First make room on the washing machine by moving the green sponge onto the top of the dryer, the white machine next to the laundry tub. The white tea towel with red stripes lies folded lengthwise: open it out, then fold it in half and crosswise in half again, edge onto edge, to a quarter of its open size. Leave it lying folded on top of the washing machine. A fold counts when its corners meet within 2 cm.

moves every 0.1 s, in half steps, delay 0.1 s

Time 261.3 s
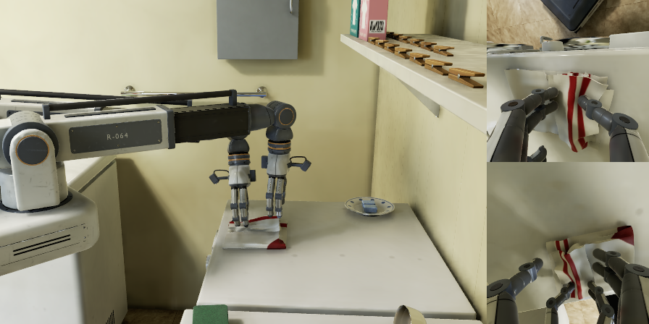C516 R526629577500600498475498403074t500454645i512545646m488545647e504567568 L503639578506595468518530594029t500524645i512478646m488478646e474579595

R487496474505492505500t500513500i500488500m500488500 L498486499
R483494467505490505500t500512500i500488500m500488500 L498482500t500500501i500501500m500501500
R478494462506488507500t500512500i500488500m500488500 L498482500t500497499i500503499m500503499
R474494463506488507500t500512500i500488500m500488500 L496484501t500499500i500501500m500501500
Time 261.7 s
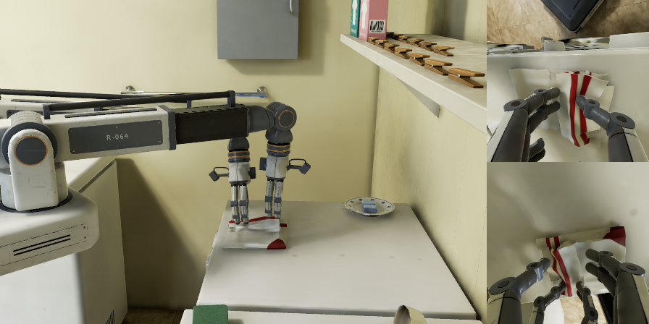C516 R524628572496600502481501402049t500467645i512533647m488533647e503567563 L503636578506595468518530594023t500521645i512481646m488481646e474577594

R464496466506492507500t500512500i500488500m500488500 L490486501t500496499i500503500m500503500
R451498471506494509500t500512500i500488500m500488500 L485490500500498500500t500494498i500504499m500505499
R440500474506496509500t500502499i500498499m500498499 L480496501t500500501i500500501m500501500
R434500475506498507500t500506498i500495498m500495498 L477498500502498500500t500502501m500498500
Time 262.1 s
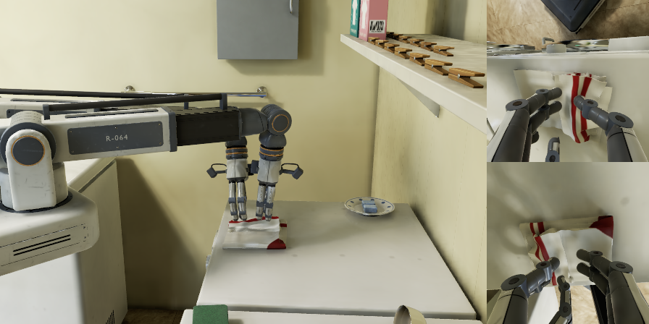C516 R516628565490599506487505401021t500481645i512519647m488519647e499567554 L501634578507595468517530594015t500516644i512484646m488485646e473575595

R430500476506498507500t500501500i500499500m500499500 L475500500
R430500476504498509500t500504500i500497500m500496500 L477498500502498500500m500497501
R432502476504500509500t500505499i500496500m500495500 L478500502i500499500
R434502475504500509500t500501501i500499501m500498501 L477498500500498502500
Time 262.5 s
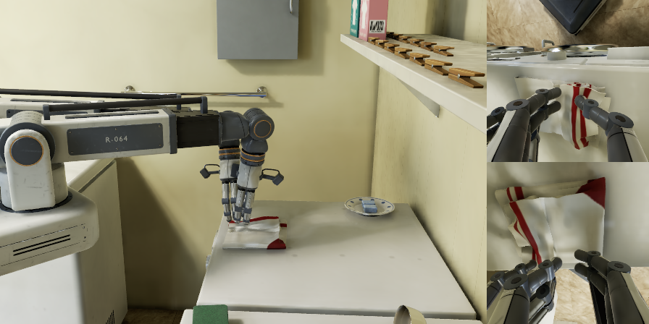C516 R500629560484598510487508401015t500484644i512517646m488516646e485569546 L496635578507595470516529594020t500519645i512482647m488482647e467575594

R439502478504500507500t500500501i500500501m500499500 L477498500500498502500
R447504485504498507500t500503499i500498499m500498499 L484498500
R463512491t500498501i500499500m500499500 L491498498500498500500
R483516496m500500501
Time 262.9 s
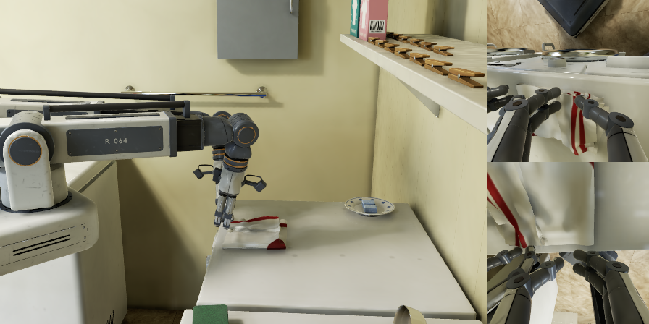C516 R490630556480597513487511401011t500487644i512515646m488514646e479570541 L493635578507595470515529595020t500519645i512482647m488483647e464576594

R494516500t500496502m500501501 L498496499
R498512500t500497501 Lm500497500
Rt500497501 Lm500496500
Lm500495500
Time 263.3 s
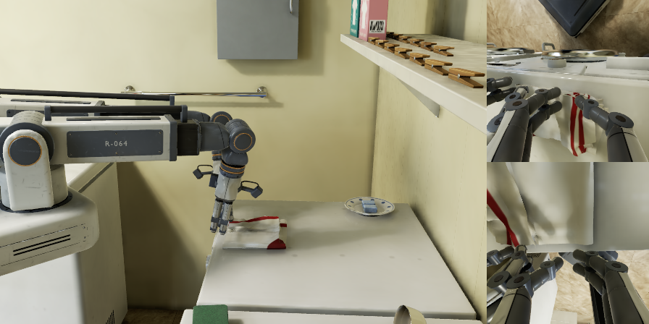C516 R489633555480597513487511401014t500484646i512515646m488515647e477572540 L493635578507595470514529595019t500519645i512482647m488484646e463576594

hold
Rt500498500 Lm500494501
R501500504
R503506505 L497500497m500494501
R506512507 L497504497
R510518506t500498500 L497508497
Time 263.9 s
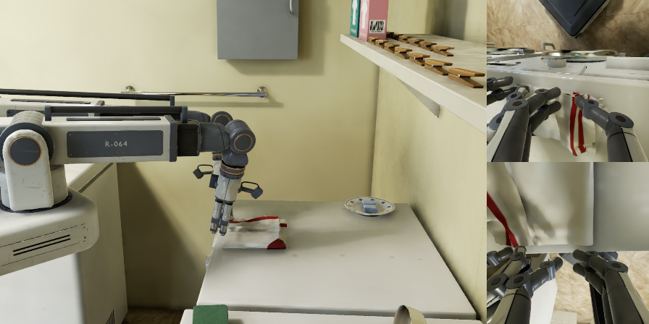C516 R489634555480597513487511401014t500484646i512515646m488515647e477573540 L493635579507595470514529595020t500519645i512482647m488483646e463576594

R510522508 L495510497
R510520506 L496512499m500494501
R505514505t500498500 L497512497
R501510504 L499508496
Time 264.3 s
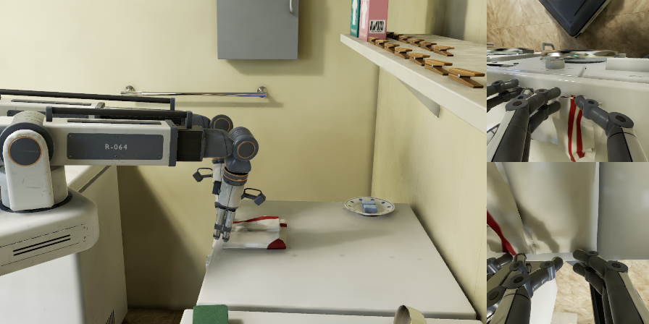C516 R491639556480597513487511401014t500484646i512515646m488515647e479577541 L492638579507595469514529595020t500519645i512482647m488481647e463579595

R501506504 L497506497
R499504504
Rt500498500 Lt500501501
Lt500502501m500496500
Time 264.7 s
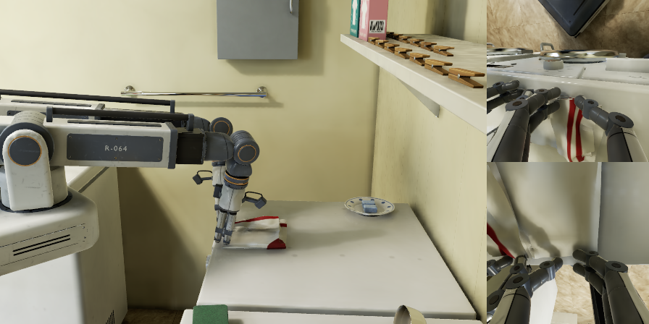C516 R491640556480597513487511401014t500484646i512515646m488515647e479578541 L492639579507595470514529595020t500518645i512482647m488481647e463579595

hold
Lt500503501
R501500504 L500500498m500496501
Ri500501501 L500500502
L504500507t500504502
L505500511
L504500516
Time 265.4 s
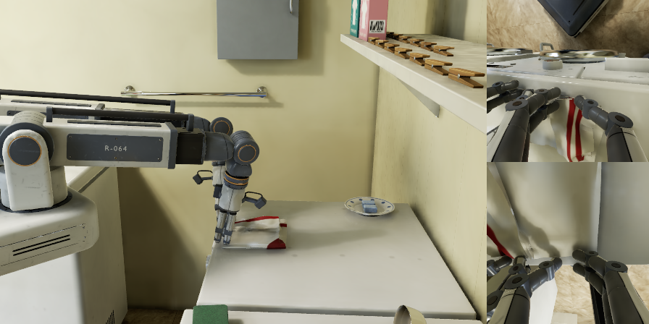C516 R491640556480597513487511401015t500483645i512515646m488515647e479578541 L493639580507595470514529595020t500518645i512482647m488479647e463579595

R500500502500500500500t500501500 L504502517m500501500
Rt500502500 L504502517t500505501m500503499
Ri500503502 L504502517
L502500516t500506502
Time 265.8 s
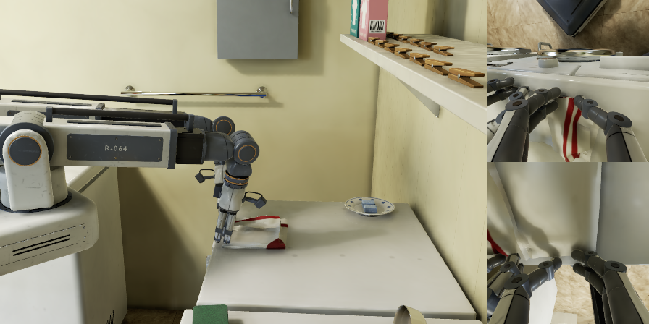C516 R491640556480597513487511401014t500483646i512513646m488515647e479578541 L494639583507595470514529595020t500517645i512482647m488479647e465579598

Ri500504502 L501500512t500507502m500502500
Ri500505502 Lm500501500
Lt500507501
Ri500506502 L500502502
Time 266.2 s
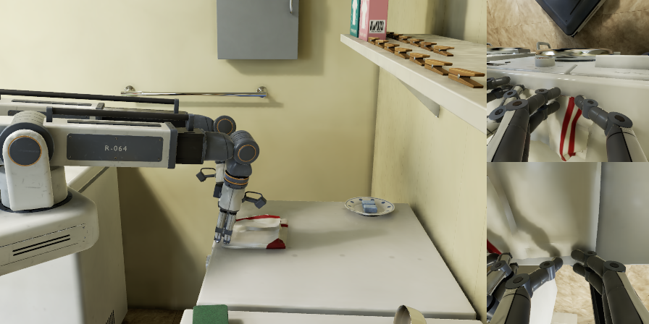C516 R491640556480597513487511401013t500484645i512513646m488515647e479578541 L494639585507595470514529595020t500519645i512482647m488481646e465579600

hold
hold
Ri500507502 L499494502t500506502
L499484502t500511502i500495500m500495500
Ri500507502 L500474502t500513501i500493500m500493500
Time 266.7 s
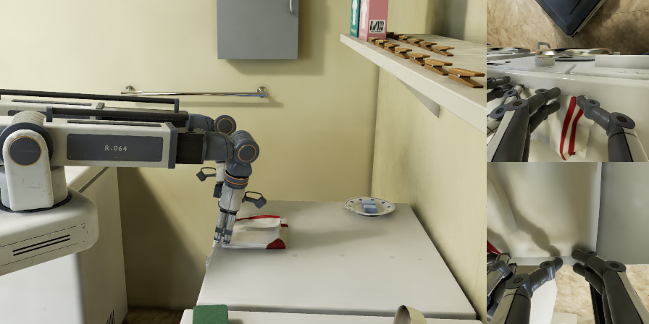C516 R491640556480597513487511401013t500484645i512513646m488515647e479578542 L494639585507595470514529595024t500523646i512481647m488481646e465579600

Ri500507502 L501466504t500504500i500495500m500496500
Ri500507502 L500466516t500504499i500491500m500491500
L499474529t500499499i500495500m500495500
L501482535t500504499i500492500m500492500
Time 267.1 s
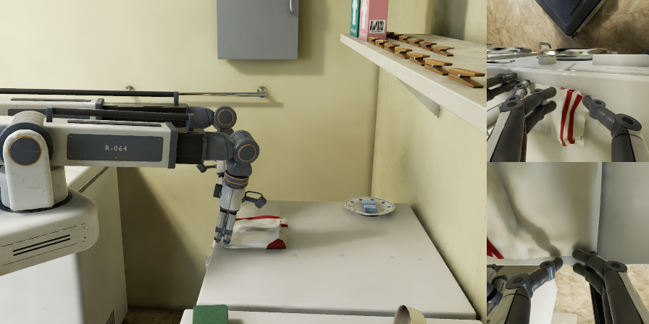C516 R491640556480597513487511401014t500484645i512515646m488515647e479578542 L495633587507595470514529595040t500531646i512473647m488474647e465574601

L502488531
L501492520t500503500m500496500
L499496513
hold
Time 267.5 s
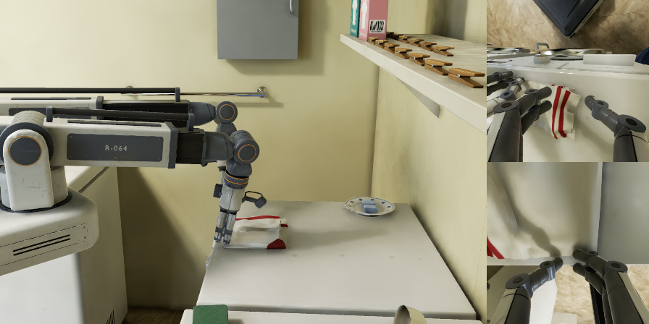C516 R491640556480597513487510401014t500484645i512515646m488515647e479578542 L495631593507595470514529595049t500534646i512468647m488468647e466572606

hold
hold
L500500498504506499500t500495500i500505500m500505500
L501500496508514500500
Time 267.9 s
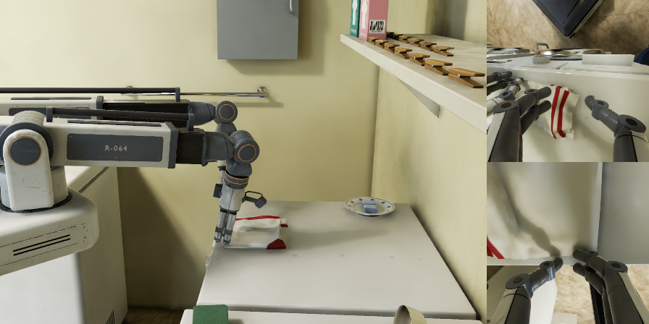C516 R491640556480597513487510401014t500484645i512515646m488515647e479578542 L495631593507595470514529595050t500534646i512467647m488467647e466572607

L502502491511524501500t500498500i500502500m500501500
L501504489515528500500t500495499i500504499m500504499
L501506489516532500500t500498500i500502500m500501500
L501504489517532502500t500494499i500505499m500504500
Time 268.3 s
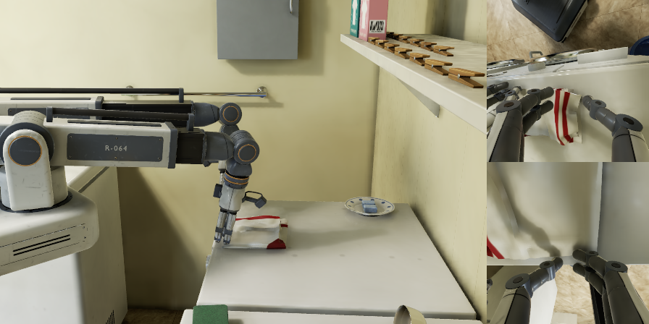C516 R491640556480597513487510401014t500484645i512515646m488515647e479578542 L495632592502598478531520593040t500529645i512472647m488471646e469572603

L501504489517532502500t500501500i500499500m500500501
L501504487516532500500t500501500i500499500
L501504489516532500500m500499500
L501504489515532500500
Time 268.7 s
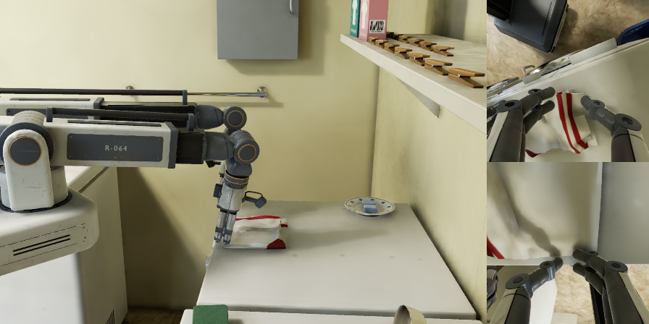C516 R491640556480597513487510401014t500484645i512515647m488515647e479578542 L496634590497600492554509584038t500528645i512473646m488472647e473572593

L501508489513528501500
L500510492511522501500
L499514496508512500500
L498518499
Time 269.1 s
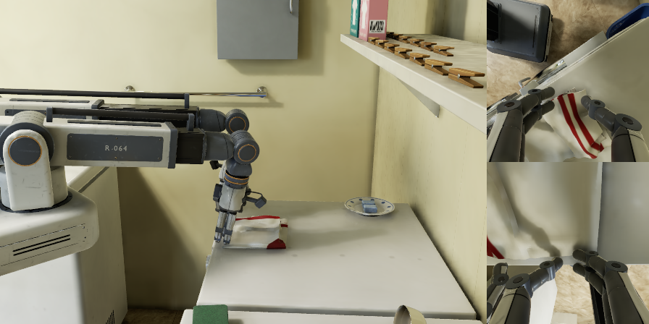C516 R491640556480597513487510401014t500484645i512515646m488515647e479578542 L496636588495600499566504575039t500528645i512473647m488472647e474574588

L498518499
L498516500500500500500
L498512500
L500508500
